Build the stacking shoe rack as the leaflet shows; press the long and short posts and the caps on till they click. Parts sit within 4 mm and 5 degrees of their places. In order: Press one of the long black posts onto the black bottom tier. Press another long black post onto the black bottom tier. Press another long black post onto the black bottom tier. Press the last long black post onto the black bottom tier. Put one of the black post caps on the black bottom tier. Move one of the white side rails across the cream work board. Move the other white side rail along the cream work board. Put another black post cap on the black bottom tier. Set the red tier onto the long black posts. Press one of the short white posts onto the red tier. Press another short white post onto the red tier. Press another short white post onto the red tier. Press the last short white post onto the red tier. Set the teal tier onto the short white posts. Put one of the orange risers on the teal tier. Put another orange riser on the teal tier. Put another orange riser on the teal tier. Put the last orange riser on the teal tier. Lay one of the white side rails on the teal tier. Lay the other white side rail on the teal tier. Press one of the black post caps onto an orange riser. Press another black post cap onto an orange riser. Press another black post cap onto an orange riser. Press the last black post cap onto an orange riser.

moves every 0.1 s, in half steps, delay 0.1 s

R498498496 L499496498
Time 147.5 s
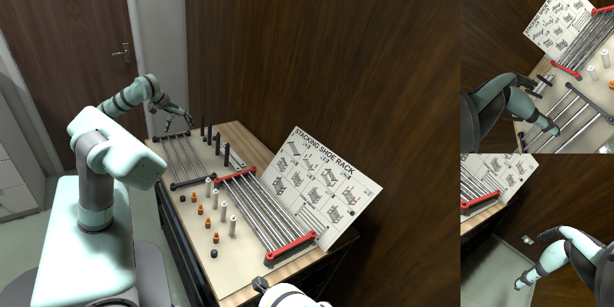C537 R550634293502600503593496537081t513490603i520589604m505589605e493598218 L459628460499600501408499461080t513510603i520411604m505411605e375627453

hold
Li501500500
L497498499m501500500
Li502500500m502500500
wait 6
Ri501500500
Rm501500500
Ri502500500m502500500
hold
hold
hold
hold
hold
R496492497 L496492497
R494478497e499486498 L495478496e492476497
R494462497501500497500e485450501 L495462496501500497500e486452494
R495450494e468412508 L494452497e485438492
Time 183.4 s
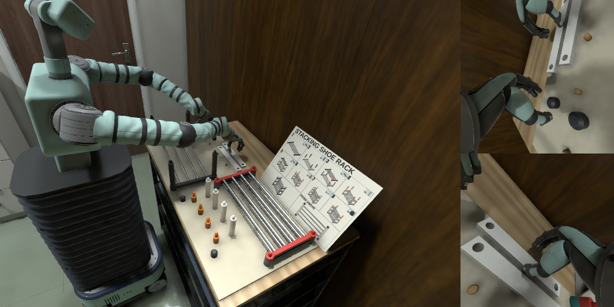C537 R519684506502600504588496548036t512515604i520563605m505563605e465617430 L492682540500596529400500501043t512489604i520433605m506433605e400611548

hold
R501506497 L499510498
R501516497 L501524497500498500500
R499518498 L499526498
R498514496 L496520497
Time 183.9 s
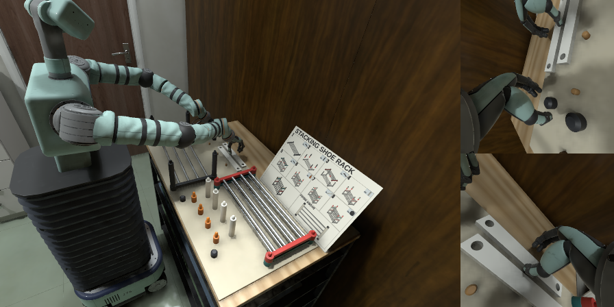C537 R519687506502600504588496548036t512515604i520563605m505563605e464619432 L492685540500596529400500500043t512489604i520433605m506433605e401614546

R496506497 L496510497
hold
hold
hold
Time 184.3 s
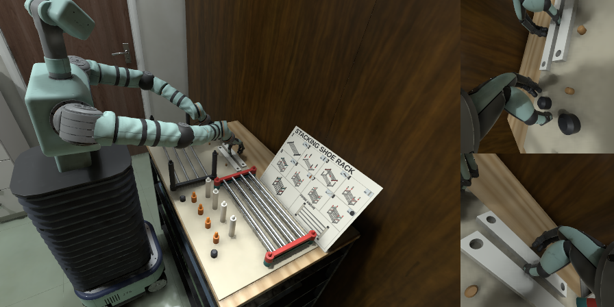C537 R520688506502600504588496548036t512515604i520563605m505563605e463620433 L492688539500596529400500500043t512489604i520433605m506433605e401615546

hold
R495498498t500502501i500497500m501497500 L497500499t500497501i500503500m500503500
R495500498498502501500t500508501i500492500m501492500 L496502502500502500500t500492501i500509500m500508500
R495500496t500504500i500496500m500497500 Lt500488500i500512500m500512500
Rt501508498i500496499m500497499 L497498499t500488500i500512500m500512500
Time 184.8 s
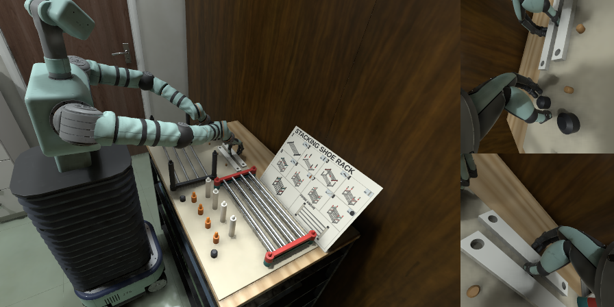C537 R519689506502600503588497547026t512519605i520558605m506558605e462620434 L492688540500596529400500501029t512482605i520441606m506440605e401616546

Rt501516496i499493498m499493498 Lt500489500i500506500
R496494497t502522493i499489497m499489496 Lt500499500i500504500m500505500
R496482497i499489497 L497490499t501496499i499504499m500502499
R496464497t502520493i499489497m500490496 L496484497t502487495i499508497m499505497
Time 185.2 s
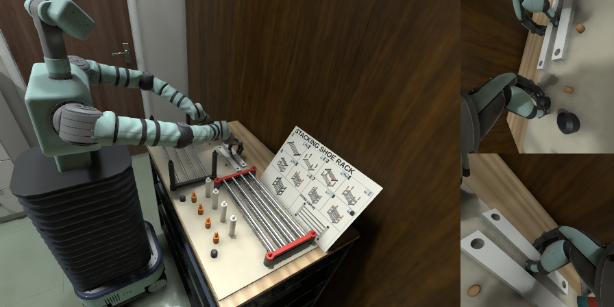C537 R519688506502600503588497547021t513523604i520557605m505557605e463620433 L492688540500596529400500501019t512478605i520446606m506447606e401616546

R496440493e526466475 L495480494500502500500t503478492i498511496m499508496
R494420489e532454465 L489480488500504500500t503477492i498511496m499509496
R491406482e532450458 L480480474500508500500i498513496m500510496e494484514
R486398473e532446449 L469482462500512500500e490484516
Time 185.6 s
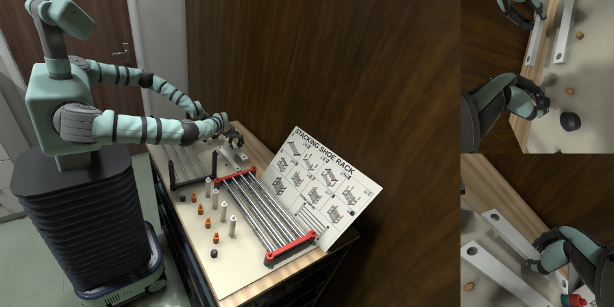C537 R519673504502600504588496547021t513524604i520557605m505557605e470611425 L490685537501596529400500505015t513475604i520447605m505447605e400613549

R482396457e530444437 L461482451500516500500
R479402443e526446428 L455482440500518500500
R475418430e519450420 L455484435500518500500
R469432419 L455486435500516500500
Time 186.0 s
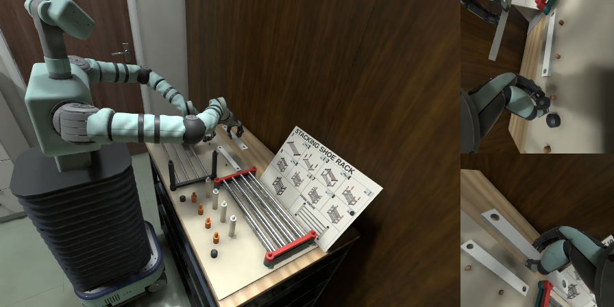C537 R515653493503600504588496547021t513523604i520557605m505557605e476599408 L482681524506596529402501517015t513476604i521447605m505448605e396610553

R464448410 L452488435499516503500
R463462402 L452490435499518503500
R460476397 L454492434500518500500
R461488394 L452492435500518500500
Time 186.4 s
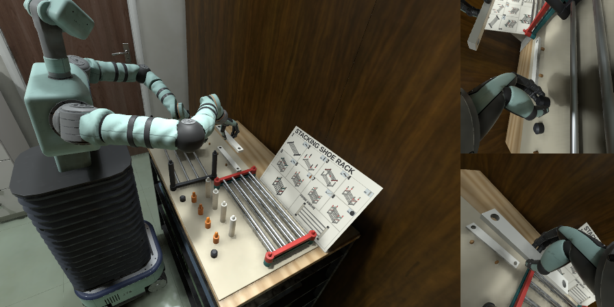C537 R507644472503600504588495547021t513523604i520557605m505557605e476591386 L472680510509596528405500530015t513475604i521447605m505448605e394611555

R462496393 L455494435498518501500
R465502394 L454496434498518501500e509504491
R464512397 L454498434500516500500
R463520400 L455498435501516502500
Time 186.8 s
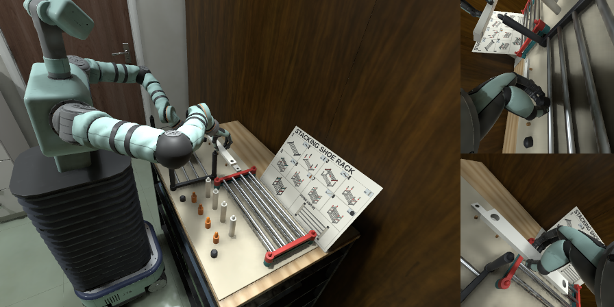C537 R500646449503600504588496547021t513523604i520557605m505557605e469588364 L463679495513596527409500542015t513475604i521447605m505448605e395613553

R463528402 L453498436499516503500
R463536402 L452498437498518501500
R462544405500498500500 L452500437500518500500
R462550409 L453502436500516500500e517514476
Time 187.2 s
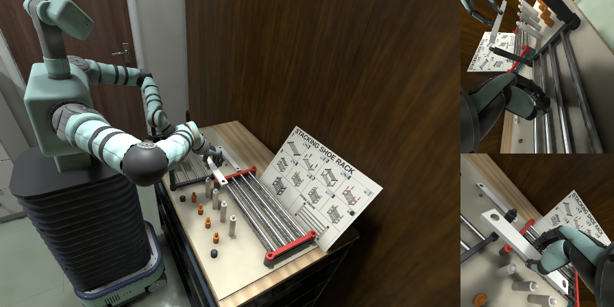C537 R492654428503600504588496548021t513523604i520557605m505557605e456585347 L453679480516596525416500554015t513475604i521447605m505448605e397616550

R458554416 L455504435500516500500
R457556421 L456504437500518500500
R457558421 L458506445498516501500
R458560423 L463510456498514501500
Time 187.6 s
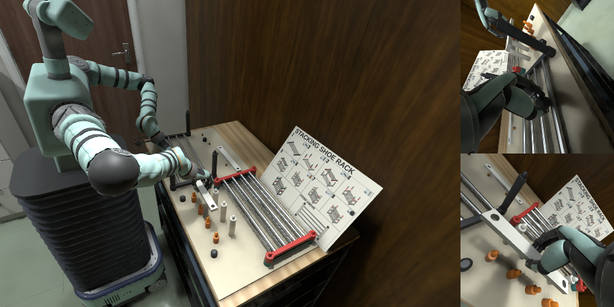C537 R483667409503600504588496548021t513523604i520557605m505557605e446581338 L444681466518596523423500564015t513475604i521447605m505448605e400620544

R460564428 L470514464500514500500
R462564436498502501500 L476516472500512500500
R471556452 L485518483498508501500
R479546468 L491518491500506500500
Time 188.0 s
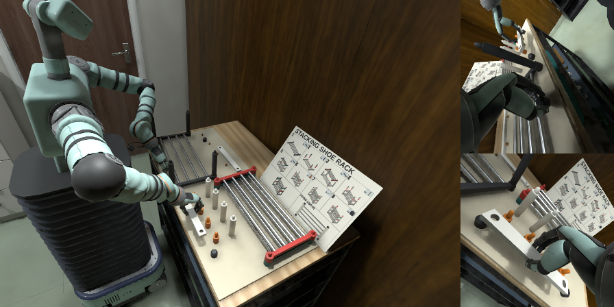C537 R476681395502600504588496547021t513523604i520556605m505557605e443583335 L439685460520596521429500570015t513475604i521448605m505448605e401624541

R487536484 L494518497500504500500e502504495
R493526495 L496514500
R496518500 L498508501
R497510499 L498504501
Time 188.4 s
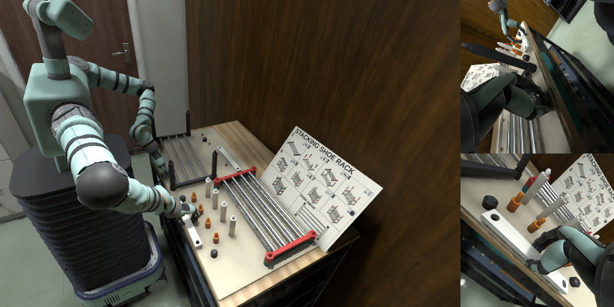C537 R474688393502600504588496547021t513523604i520556605m505557605e444588335 L438689459520596520430500571015t512475604i521448605m505448605e401626540

R498502501 L498502501
R498498501
hold
hold
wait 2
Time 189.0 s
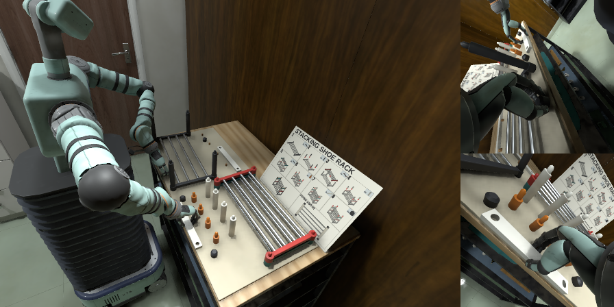C537 R475689393502600504588496547021t513523604i520556605m505557605e444589335 L438689459520596520430500571015t512476604i521448605m505448605e400626540

R499496503
R500496504
hold
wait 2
Rt501510498i499494499m500495499 L496498502t501489497i498506498m500505499
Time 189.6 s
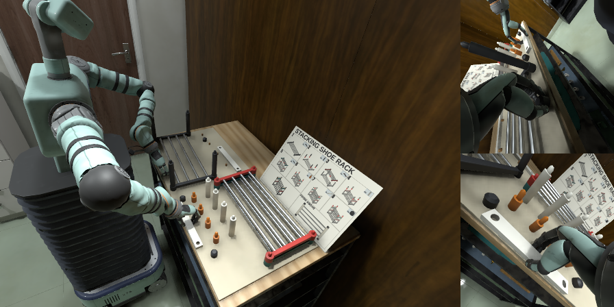C537 R475689393502600504588496547021t513523604i520556605m505557605e445589335 L438689459520596520430500571015t512476604i521448605m505448605e400626540

R498494501t500501500i500499500m500499500 L497498504t500501500i500501500m500501500
Rt500499500i500501500m500501500 Li500499500m500499500
Rt500499500i500502500m500502500 Lt500501500i500499500m500499500
Rt500499500i500503500m500502500 L496498502t500501500i500498500m500498500
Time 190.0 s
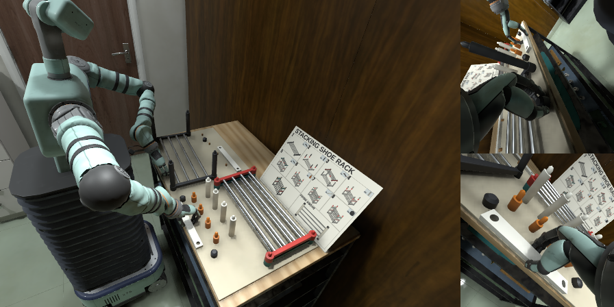C537 R475689393502600504588496547024t513521604i520558605m506558605e445589335 L438689459520596520430500571019t512478604i521446606m505447605e400626540

R496494502t500498500i500503500m500503500 Lt500502500i500497500m500497500
R498484501t500491500i500508500m500508500 L498492501t500508500i500490500m500490500
R500470500t500491500 L498484501t500511500i499485499m500488500
R502450508 L497478499t501508500i499490500m500491500
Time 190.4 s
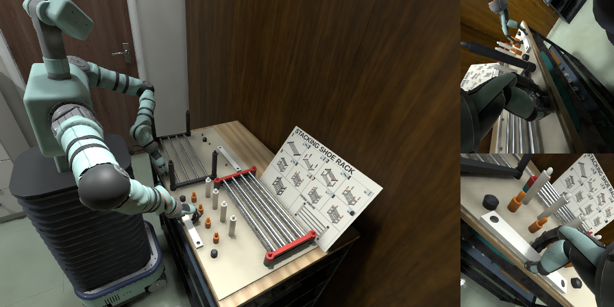C537 R475687394502600504588496547035t512517604i520564605m506564605e444586335 L438688459520596520430500571030t512482605i521440606m505440605e401625540

R507432521t500496500 L498474501i499496500
R516426544i500501500m500501500 L503476510500496500500
R524430564500498500500 L507482519500492500500
R533440575 L514484531500490500500
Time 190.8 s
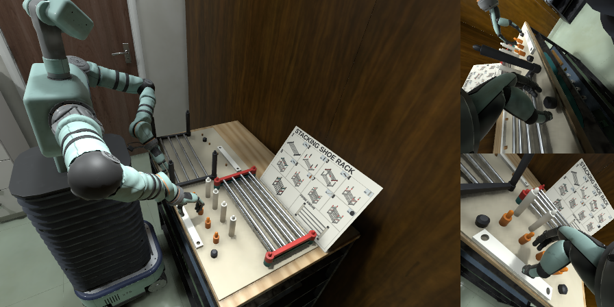C537 R478673400502600503588496547043t512511604i520567605m506567605e443580336 L439683461520596521428500570042t513488604i520433606m505434605e401622542

R536446583e541514526 L522484543500486500500
R538450586 L528488553499484498500
R540450590 L530490561501482497500
R539452592 L532492565502480499500
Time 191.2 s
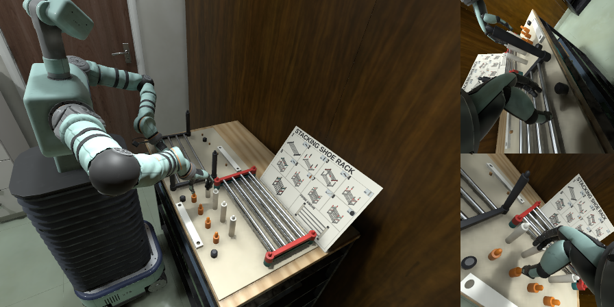C537 R487662418502600503588497548044t512511604i520567605m506567605e453584343 L445681471518596522421500562042t513488604i520433606m505434605e397619548

R537452593 L532492565500480500500e486478525
R537454593 L532494565500480500500e488478524
R540458594 L533496564500480500500
R537462596 L536498565500480500500
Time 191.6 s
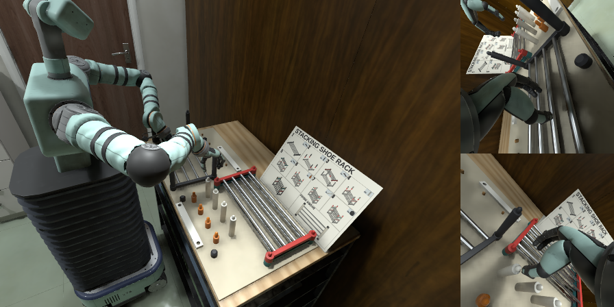C537 R496652439502600503588497548044t512511604i520567605m506567605e465589358 L452680486514596525413500549042t513488604i520433606m505434605e394615553

R533464598 L536498565502480499500
R529472600 L534498566502478499500
R527478603 L533498564499478498500
R525490604e529512602 L535498563499480498500e495490507
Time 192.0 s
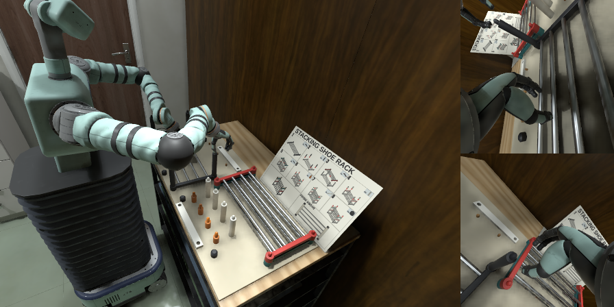C537 R503646461501600503588497548044t512511604i520567605m506567605e474592378 L460681500509596527406499534042t513488604i520433606m505434605e392614556

R522506603e520516603 L536500565502480499500e500488504
R520526598 L536498565502480499500
R515546589 L535496563500480500500
R512566575 L532496562500482500500
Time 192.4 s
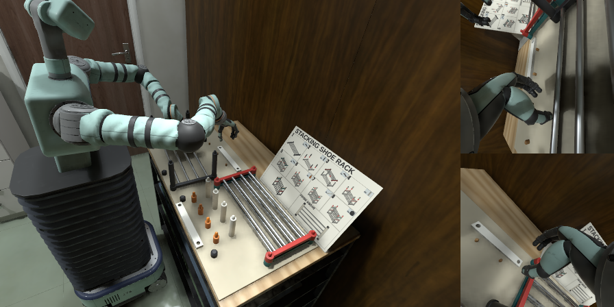C537 R508650483501600503588498548044t512511604i520567605m506567605e477597400 L469681515505596528402500520042t513488604i520433606m505434605e391611557

R510584558 L531498560501482497500
R509596538 L530500554501484497500
R509598522 L527500547502488499500
R506586512 L519498537502490499500
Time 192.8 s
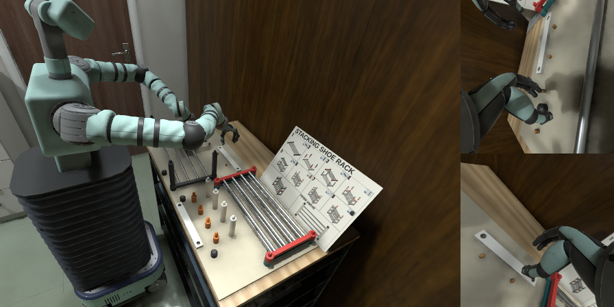C537 R511668495501600503588498548044t512511604i520567605m506567605e474610413 L476682529502596529400500507042t513488604i520433606m505434605e392611557

R503568505 L514496527500490500500
R502550499 L507498519
R500536496 L503498510502496499500
R496518497
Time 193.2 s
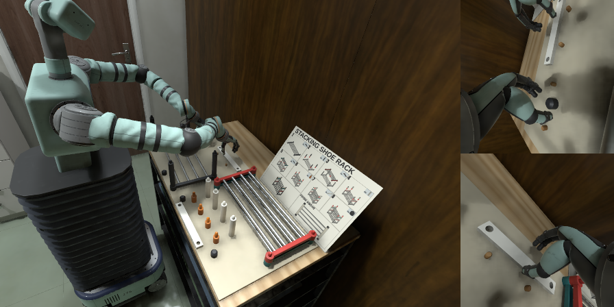C537 R512682497502600503588497548044t512511604i520567605m506567605e471617416 L479682534500596529400499502042t513488604i520433606m505434605e392611556

L500498500
hold
hold
R499498498
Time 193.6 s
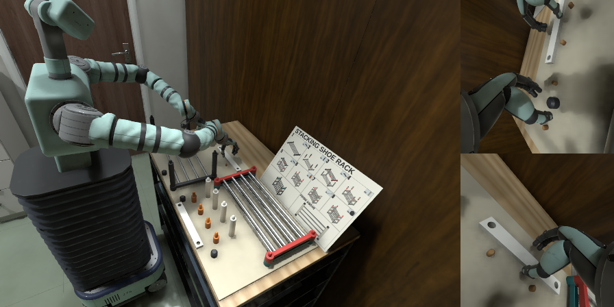C537 R512684497502600503588496548044t512511604i520567605m506567605e471617416 L479682535500596529400500501042t513488604i520433606m505434605e393612556

hold
L498496496
hold
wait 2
R498506496e498500505 L497508499e504502495
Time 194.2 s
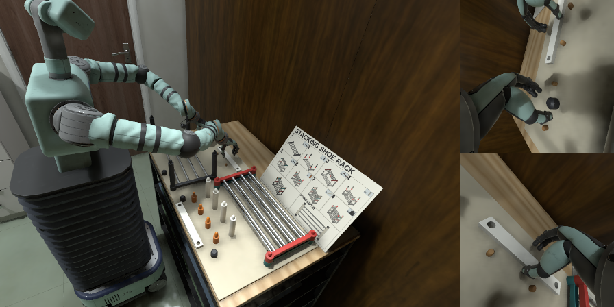C537 R512684497502600503588496548044t512511604i520567605m506567605e471617416 L479682534500596529400500501042t513488604i520433606m505434605e393612556

R497516495e496504505 L497520499e504508491
R497518495 L497522499497500499500
R497514499 L497520499
R497506499 L497512499500500500500
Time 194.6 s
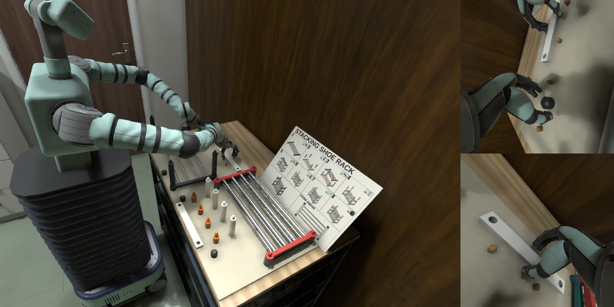C537 R512688497502600504588497548044t512511604i520567605m506567605e470619417 L479687535500596528400500501042t513488604i520433606m505434605e393614555

hold
L497496499
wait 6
R496500497502498499500t500506500i500495500m500495500 L498500501t500493500i500506500m500506500
R496504497t500512500i500489500m500489500 L498504501t500488500i500511500m500511500
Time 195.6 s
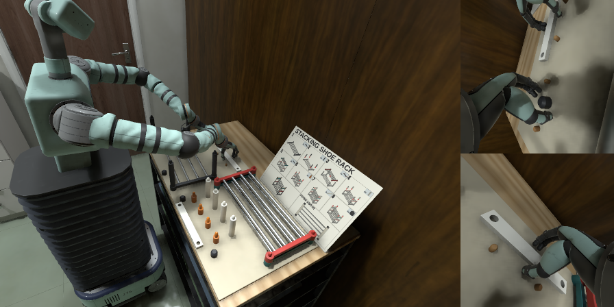C537 R512688497502600504588496548044t512511604i520567605m506567605e470619417 L479687535500596528400500501042t513488604i520433606m505434605e393614555

R497502499t500512500i500488500m500488500 Lt500487500i500513500m500512500
Rm500492500 L499498498t500489500i500512500m500511500
Rt501508498i499496499m499496499 L499498498t500495499i499504499m500503499
Rt502516495i499494498m499494497 Lt501488496i499505497m500505497
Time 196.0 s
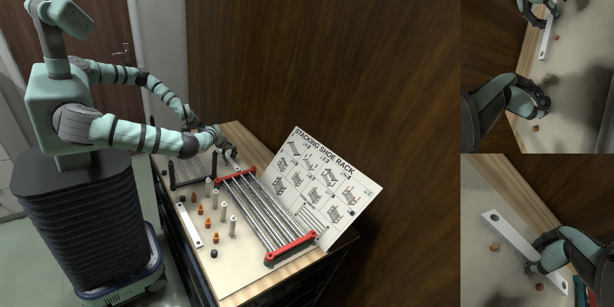C537 R511689497502600504587496549023t512520605i521556605m506556606e470619417 L479688535500596528400500501018t513477605i521446606m505446606e393615554

R499488498t503522492i498491497m499491496 L499494498t502480492i498509496m500508495
R499474494500504500500t502521493 L498486496t502479492i499510497m499509496
R498454479500512500500i498488497m500489496 L495482496i498512497m499510497
R498442461500520500500 L493480495502502499500
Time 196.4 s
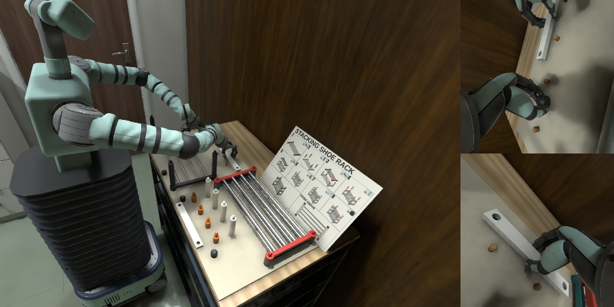C537 R512686496502600504588496546021t513523604i519557605m505556605e471617414 L479687535500596528400500501016t513474604i520445605m505446604e393614555

R500438439500526500500 L485480488502506499500m500510496
R501438420500532500500e518462439 L475482482500508500500
R505444410500534500500e514462436 L466482475500508500500
R509454405499534503500e509466435 L459484469500510500500
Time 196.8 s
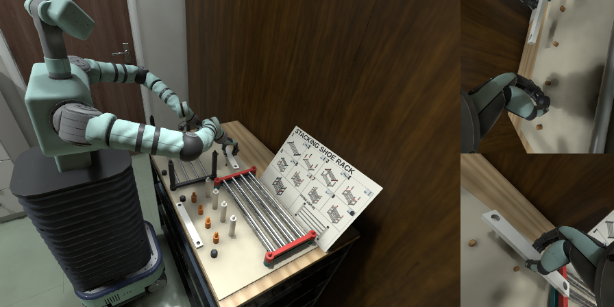C537 R512673481504600504596495527021t513523604i519556605m506556605e475609400 L475683531502596529400500505015t513474604i520446605m505447605e390612558

R513464400499534503500 L452486464500512500500
R517472399498534501500 L448486462498512501500
R520480395498532501500 L446484461499512503500
R520486395498528501500 L443486460501510502500e486492512
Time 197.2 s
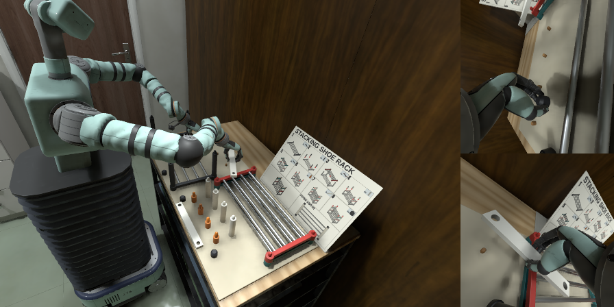C537 R516666459504600504600496502021t513523604i519556605m506556605e475604385 L465681523505596529401501514015t513474604i520446605m505447605e385611562

R516486397498524501500 L443490460500510500500
R512484397498524501500 L443492460498512501500
R506480400498524501500 L444494462499512503500
R502480400498524501500t501521493m499490496 L445494463501510502500
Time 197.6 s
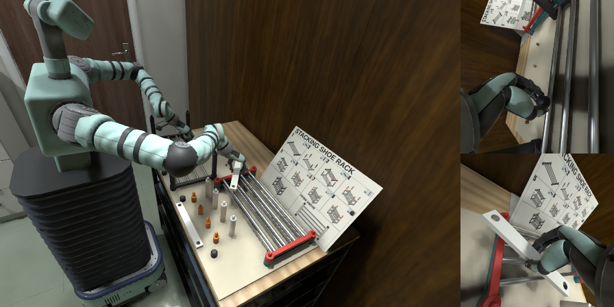C537 R520664437504600503599496483021t513523604i519556605m506556605e471599370 L453679514507596528403500523015t513474604i520446605m505447605e382611564

R501480398498524501500e475466443 L447496462500510500500
R500482396498524501500 L447500460500512500500
R499482394500524500500 L446500458500514500500e498510496
R496486394500524500500 L446502458500514500500
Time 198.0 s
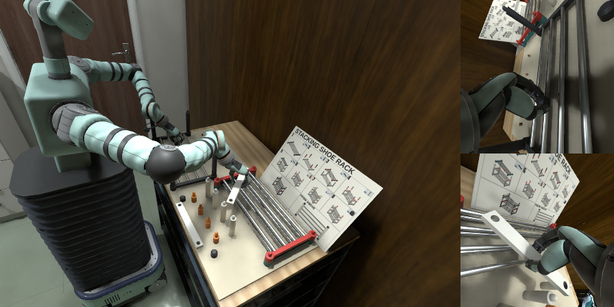C537 R521660414505600501594496466021t512523604i519556605m505556605e464591356 L442679505509596528405500531015t513474604i520446605m505447605e380614564

R497488395498526501500 L449504459500514500500
R498494397498526501500 L448506462499514503500
R501500398498528501500 L453508466499512503500
R501504398500530500500 L458508472500512500500
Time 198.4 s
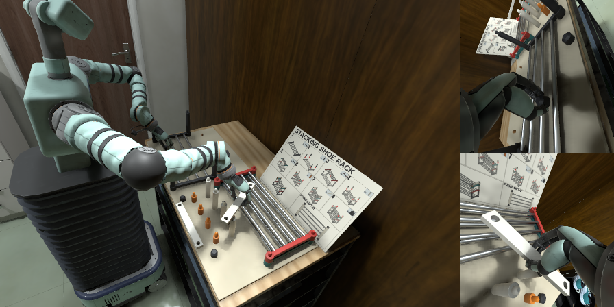C537 R521659390505600501586496448021t512523604i519556605m505556605e457586347 L431680496512596527409500541015t513474604i520446605m505447605e378619563

R501514398500530500500 L465510476500510500500e500514496
R500524401498532501500 L471512479500510500500
R500540410497534499500 L478514484500508500500
R498556422499534498500 L484516490498506501500
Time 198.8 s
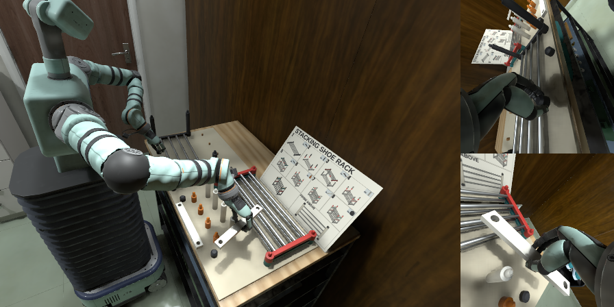C537 R522664368504600500571497429020t512523604i519556605m505556605e453586343 L424683490514596526412500548015t513474604i520446605m505447605e378623562

R496568441499530498500 L491516496498506501500
R495572460498526501500t501520493i500489496 L493514499500504500500
R495562478498522501500 L496512500
R495548491499516498500 L498510501
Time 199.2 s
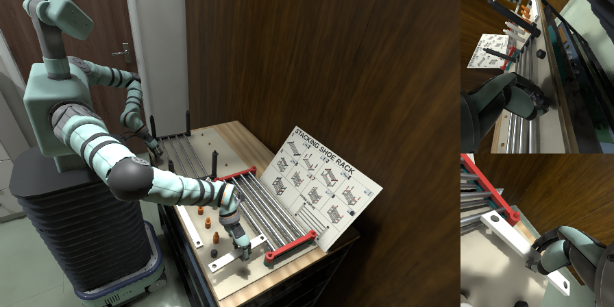C537 R521680355503600498554497416020t511523604i520555605m505556605e456594345 L423687489514596525414500551015t513474604i520446605m505447605e377625562

R496536497499508498500e515524517 L498506501
R496528500500504500500t502521493i498491497 L498502501
R498516501
R497510499
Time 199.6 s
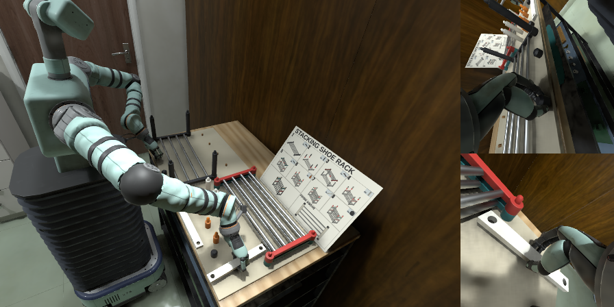C537 R521688354503600498548497412020t510522604i520555605m505556605e458598348 L423689489514596525414500551015t513474604i520446605m505447605e377625562

R497502499499500498500
hold
hold
hold
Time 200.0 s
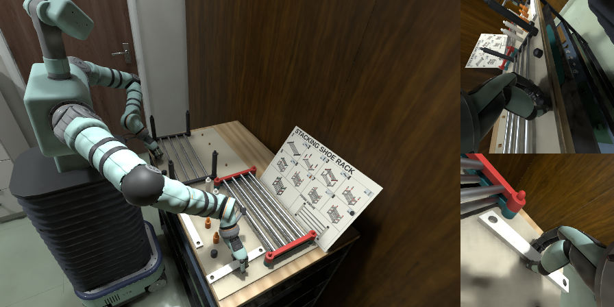C537 R521689354504600498548496412020t510522604i520555605m505556605e458599348 L423689489514596525414500551015t513474604i520446605m505447605e377625562

hold
R497496504 L496498502
Rt504521493 Lt501481493i499512496
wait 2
Rt501511497i499495499m500495498 L499498503t500490497i499506498m500505498
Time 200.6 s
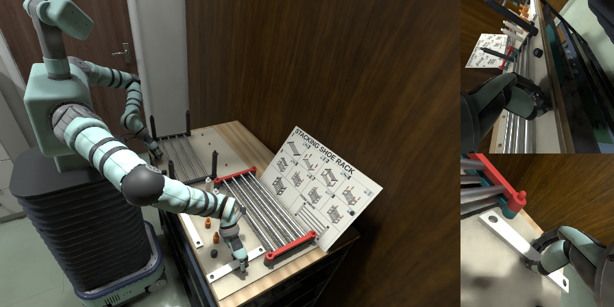C537 R521689355504600498548496412021t511522604i520555605m505556605e458599348 L423689489514596525414500551015t512474604i521446605m505447605e377625562

R498494501t499500500i500499500m500499500 L499496503t501500500i499500500m500501500
Rt499499500i500501500m500501500 Lt501501500i499499500m500499500
Rt500499500i500502500m500502500 Lt501501500i499498500m500498500
Rt500499500i500502500m500502500 Lt500501500i500497500m500498500
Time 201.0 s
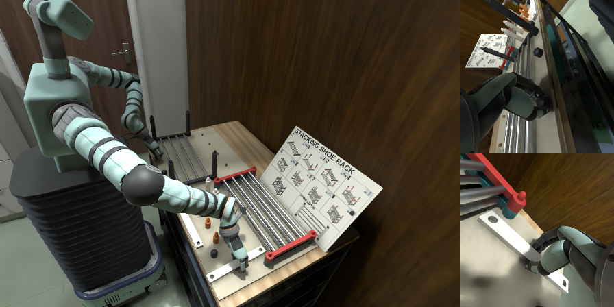C537 R521689355504600498548496412024t510520604i520556605m505557605e458599348 L423688490514596525414500551019t513477604i520445605m505445605e377625562

R496494502t500498500i500503500m500503500 L496496500t500502500i500497500m500497500
R496484502t501492500i500508500m500508500 L496490500t500509500i500492500m500491500
R498472501t502487500i500514500m500513500 L497484499t500514500i500488500m500487500
R502462508500492500500t502483500i500518500m500517500 L498474501500498500500t500518500i500484500m500483500
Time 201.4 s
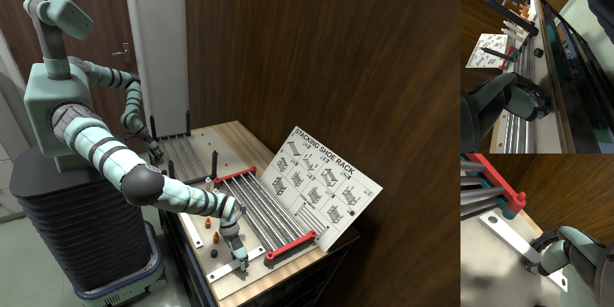C537 R521687355504600498548496412034t511516604i520562605m505563605e458597347 L423687490514596525414500551030t513481604i520439606m505439605e377624562

R507456519500482500500t501485500i500515500m500514500 L499466503497494499500t500517500i500484500m500484500
R521454536500474500500 L510464506497488499500e509480504
R534456552500468500500 L522466511496482500500t500506500e514478502
R538460564500466500500 L536466517493478499500
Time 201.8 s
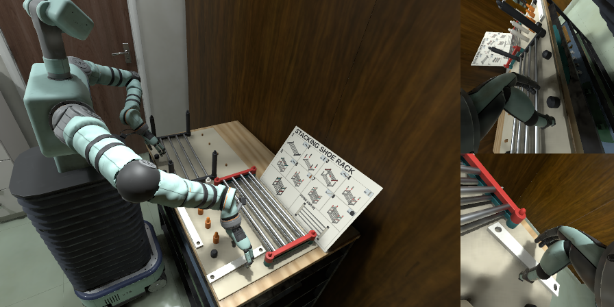C537 R525678361504600498561496421067t512500604i520579605m505579605e458593347 L424680491513596524411501545065t513499604i520421606m505422605e378621563

R535464572500464500500 L550464522493474499500m500499500
R529466577500462500500 L556466525493474499500
R525468577500464500500 L557470527493474499500
R519474576502464499500 L557472527493474499500
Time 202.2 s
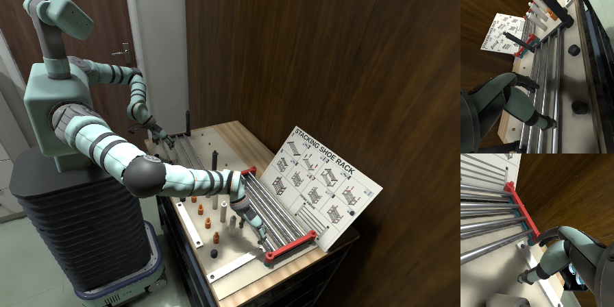C537 R533671377504600499580496440068t512498604i520580605m505579605e461593351 L436674496508597521404503527068t513501604i520420606m505421605e381617563

R513480577502464499500 L559474526493474499500e521478493
R504482577502464499500 L564476528493474499500
R494484580500464500500 L567480528493474499500
R482484582500464500500 L565484525493474499500
